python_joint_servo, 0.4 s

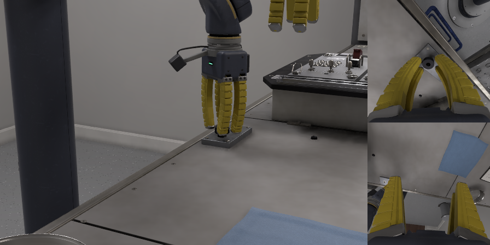R joints 80 64 -76 86 124 -117 72, 591 -529 1030, 0 0 -100, -20 -98 0, 110. L joints 79 -23 -116 62 -110 76 -83, 479 -277 808, 0 -3 -100, -52 85 -3, 29. Camera 540 -1278 1103, -13 95 -27, 99 13 0
right.servo_j([1.391, 1.119, -1.319, 1.505, 2.162, -2.034, 1.253])
right.gripper.move(0.110)
left.servo_j([1.384, -0.393, -2.030, 1.084, -1.916, 1.321, -1.451])
left.gripper.move(0.029)

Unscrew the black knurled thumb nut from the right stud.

left.servo_j([1.365, -0.397, -2.040, 1.065, -1.920, 1.310, -1.455])
left.gripper.move(0.028)
